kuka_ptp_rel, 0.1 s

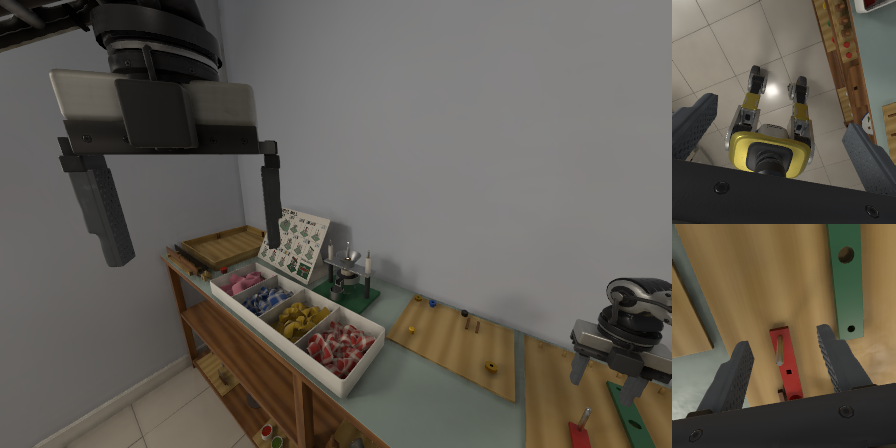R joints 72 98 -88 82 -85 75 37, 287 -622 949, 0 0 -100, -81 -58 0, 56. L joints 123 15 -73 85 -57 116 -98, 341 31 1315, 0 0 -100, 0 -100 0, 110. Torso joints 470. Base. Camera 129 -27 1389, 91 -28 -30, -29 -96 0

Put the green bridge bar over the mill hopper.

R: PTP_REL {A1 -0.62, A2 -0.46, A3 -0.49, A4 -4.08, A5 1.40, A6 -0.62, A7 -3.87}
